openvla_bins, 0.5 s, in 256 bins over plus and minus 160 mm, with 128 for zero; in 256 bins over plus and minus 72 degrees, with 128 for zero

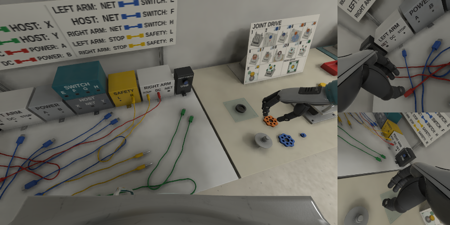R 356 8 450, 0 57 82, -77 -53 37, 28, tips 16 26 125, 24 68 125, 6 69 125. L -600 189 414, -4 59 81, 54 69 -48, 28, tips 16 -25 125, 24 -69 125, 6 -68 125. Base. Head 0 55. Camera 547, 0 -57 -82

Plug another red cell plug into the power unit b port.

128 128 128 128 128 128 74 128 128 128 128 128 128 128 128 128 85 163 128 128 120 117 75 128 128 128 128 128 128 128 128 128 128 128 128 128 128
